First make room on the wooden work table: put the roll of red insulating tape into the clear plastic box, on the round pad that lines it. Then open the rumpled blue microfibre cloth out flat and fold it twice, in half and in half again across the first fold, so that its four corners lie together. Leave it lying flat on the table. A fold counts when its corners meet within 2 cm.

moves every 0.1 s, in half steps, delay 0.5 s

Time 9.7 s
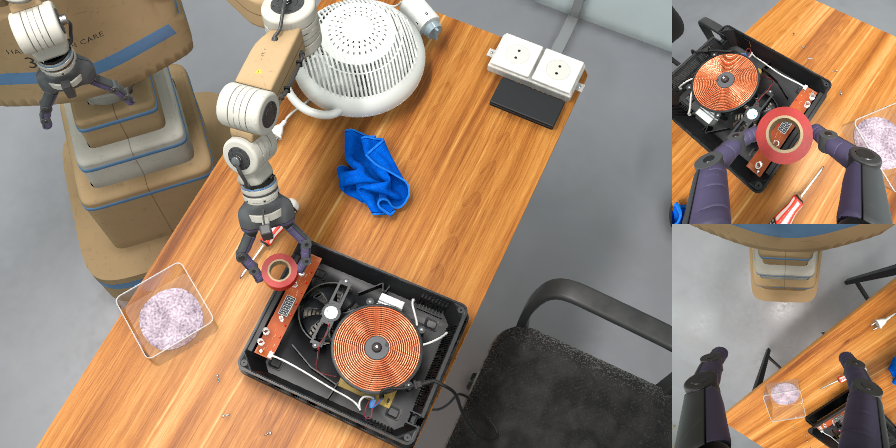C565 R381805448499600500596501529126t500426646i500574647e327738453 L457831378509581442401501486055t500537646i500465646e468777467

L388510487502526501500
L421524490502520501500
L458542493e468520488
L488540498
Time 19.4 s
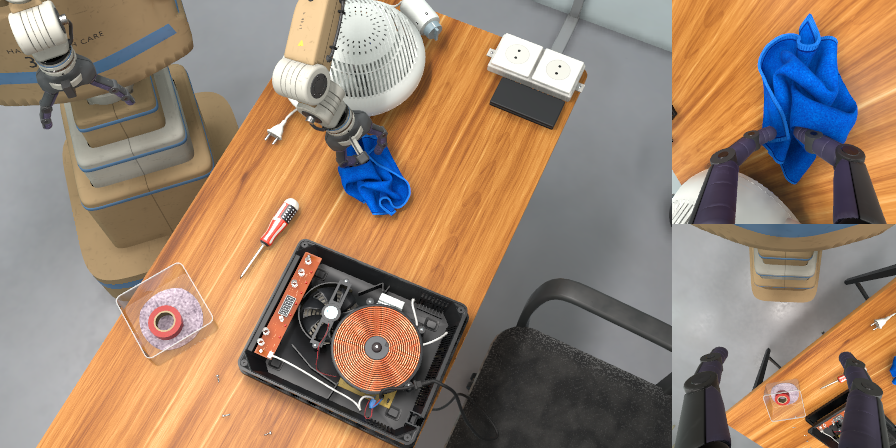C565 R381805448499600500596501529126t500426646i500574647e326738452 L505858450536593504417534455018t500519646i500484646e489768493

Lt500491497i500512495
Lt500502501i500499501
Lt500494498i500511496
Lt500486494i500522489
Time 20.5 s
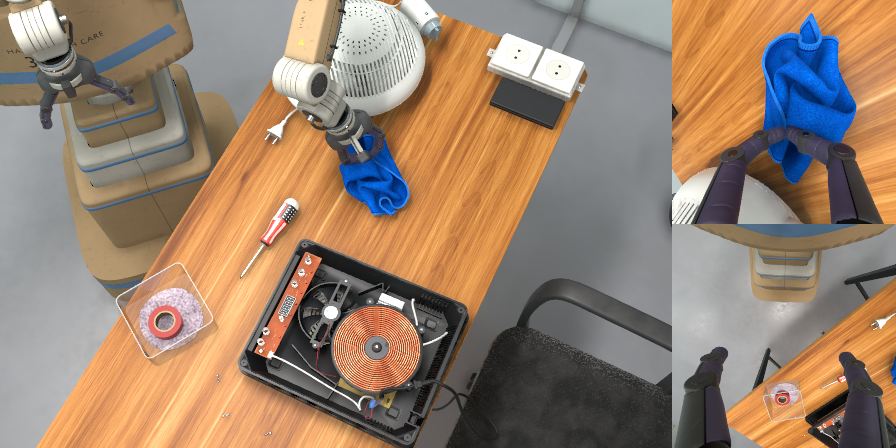C565 R381805448499600500596501529126t500426646i500574647e326738452 L505858450536593504417534455000t500509644i500495644e489768493

L535428504488498510500
L544426501478494513500t500483491
L549424499472492513500i500525485e514490561
L550424497472492513500
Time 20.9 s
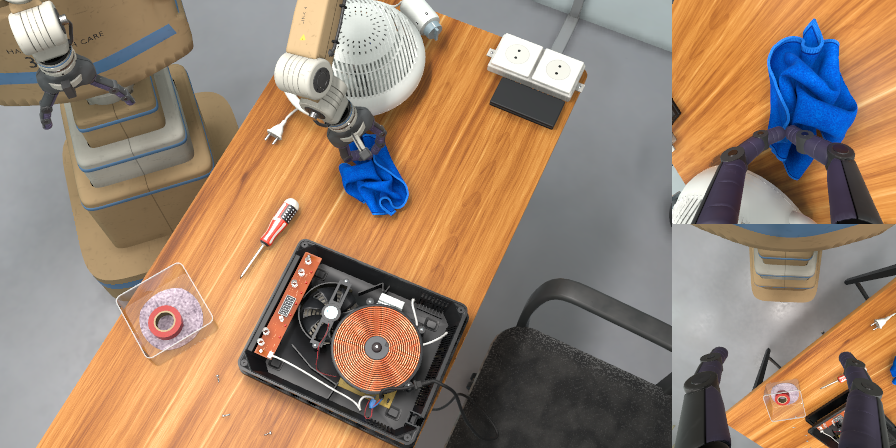C565 R381805448499600500596501529126t500426646i500574647e326738452 L506853450533594502416531455000t500509644i500494644e490766497

L546430498474492512500t500482491
L537444499479494510500
L523462500485496505500
hold
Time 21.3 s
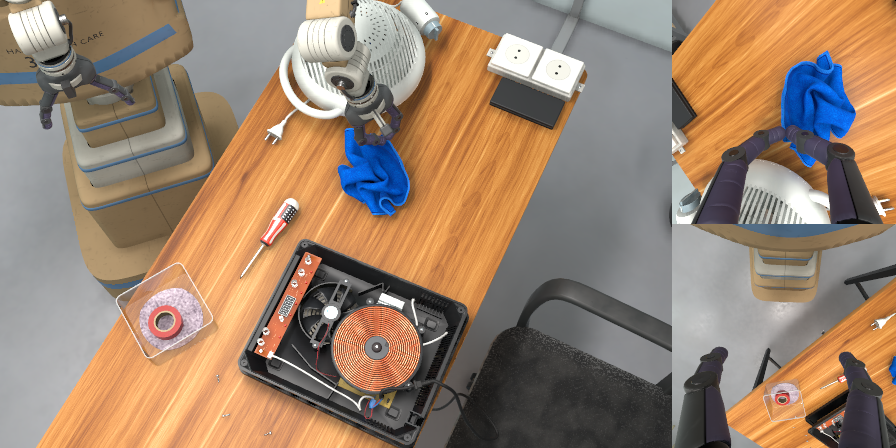C565 R381805448499600500596501529126t500426646i500574647e326738452 L515839450525596491416517449000t500509644i500495645e493763510

Li500526484
hold
L497496501
hold
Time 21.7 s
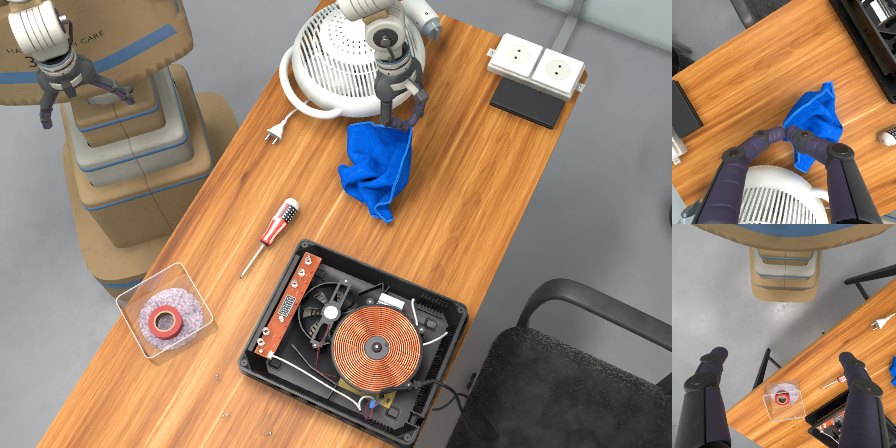C565 R381805448499600500596501529126t500426646i500574647e326738452 L524826449517595475417500444000t500509644i500494645e494762516

hold
hold
hold
hold
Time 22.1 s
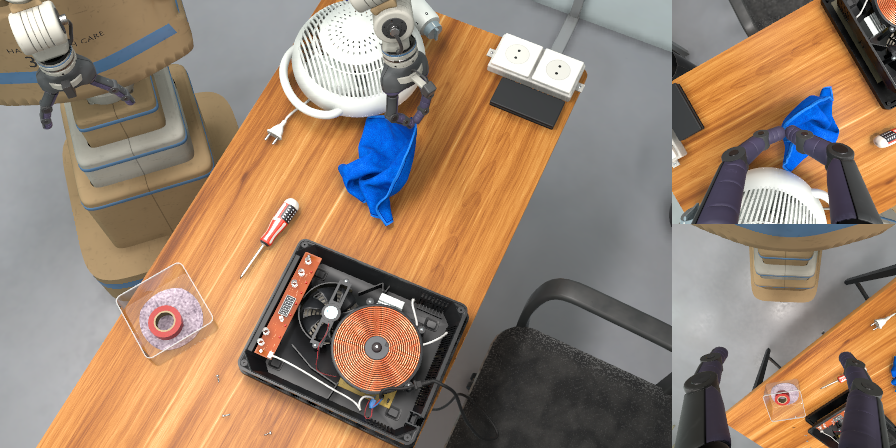C565 R381805448499600500596501529126t500426646i500574647e326738452 L525825449517595474418499443000t500509644i500494645e494762517

hold
L502498501
L520504503497498501500
L543512505493494502500
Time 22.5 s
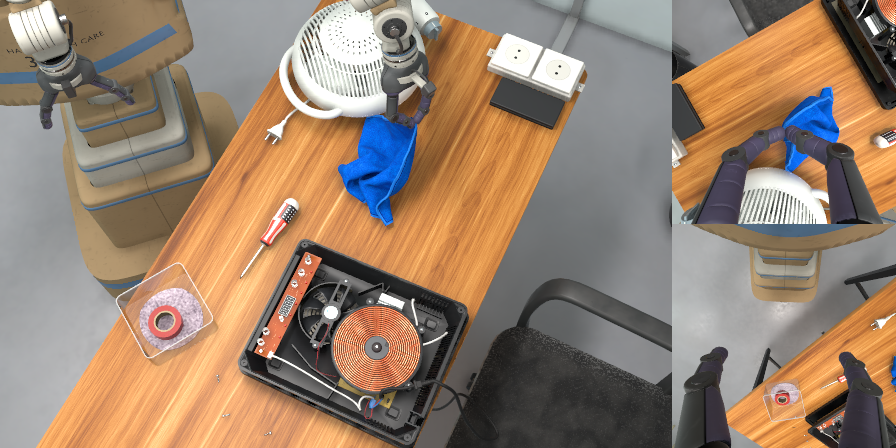C565 R381805448499600500596501529126t500426646i500574647e326738452 L525825449517595474418499443000t500509644i500494645e494762517

L565522509490492505500
L579526510487492506500
L584530509487490506500
L586534510486488503500
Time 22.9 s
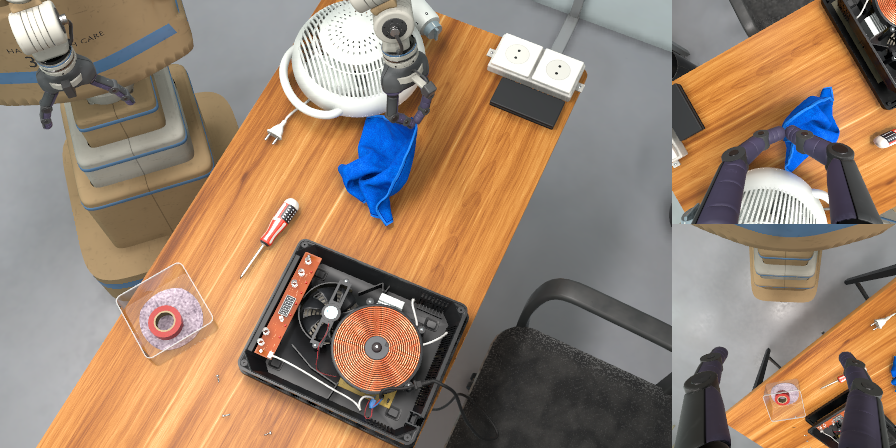C565 R381805448499600500596501529126t500426646i500574647e326738452 L526825449517595474418499443000t500509644i500494645e494763516

L577538511484490498500e514546486
L571542511479490494500e520556509
L568546512476488491500
L565550513474488488500
